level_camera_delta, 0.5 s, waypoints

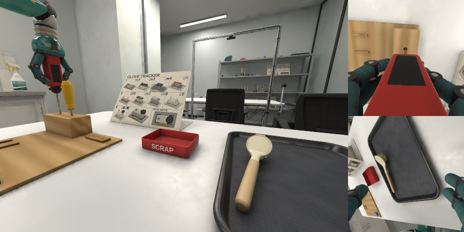R 408 -36 47, -37 77 53, 44 64 -63, 109, tips 0 -64 145, 12 63 146, -12 62 147. L -456 -36 504, 0 100 0, 42 0 91, 35, tips 0 25 145, 12 -27 146, -12 -27 146. Base. Head 34 12. Camera 923, 0 20 98, 100 0 0

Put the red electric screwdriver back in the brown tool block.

R500500500500500500501t500500500i500500500m500499500 L501511499500500500485t500470487i500525491m500524492
